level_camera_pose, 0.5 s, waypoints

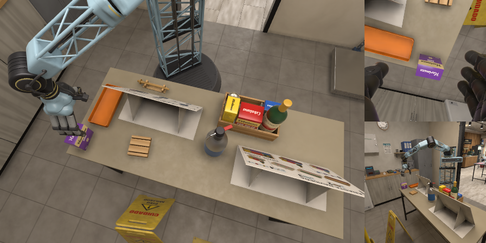R -433 717 334, -1 100 1, -6 1 -100, 127, tips 0 -76 176, 30 74 178, 0 74 178, -30 74 178. Camera 1003, -4 92 38, 100 4 0
R392679334499600501494501400127t500500500i500500500m500500500r500500500

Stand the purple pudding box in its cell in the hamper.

R368705330500600500478500403127
